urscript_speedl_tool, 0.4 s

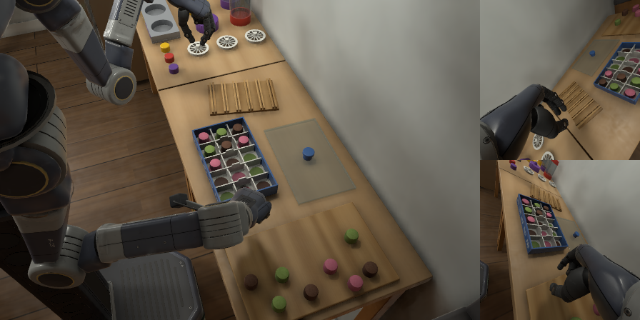R 6 769 425, 2 100 4, 42 -4 91, 18, tips 15 23 125, 15 70 126, 6 43 74, -9 40 66, -22 39 60. L -115 640 908, 0 100 0, -100 0 5, 13, tips 15 -33 124, 24 -61 126, 6 -61 126, -10 -40 66, -22 -39 59. Base. Camera 852, 0 79 61, 100 0 0

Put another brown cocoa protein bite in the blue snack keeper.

speedl(in_tool([-0.125, -0.189, 0.013, 0.00, 0.00, 0.00]), a=5) # right
rq_move(207) # right
set_thumb([0.000, 0.000, 0.000]) # right
set_index([0.000, 0.000, 0.000]) # right
set_middle([0.000, 0.000, 0.000]) # right
set_ring([0.000, 0.000, 0.000]) # right
set_little([0.000, 0.000, 0.000]) # right
speedl(in_tool([0.000, 0.000, 0.000, 0.00, 0.00, 0.00]), a=5) # left
rq_move(220) # left
set_thumb([0.000, 0.000, 0.000]) # left
set_index([0.000, 0.000, 0.000]) # left
set_middle([0.000, 0.000, 0.000]) # left
set_ring([0.000, 0.000, 0.000]) # left
set_little([0.000, 0.000, 0.000]) # left
set_base([0.000, 0.000, 0.000])
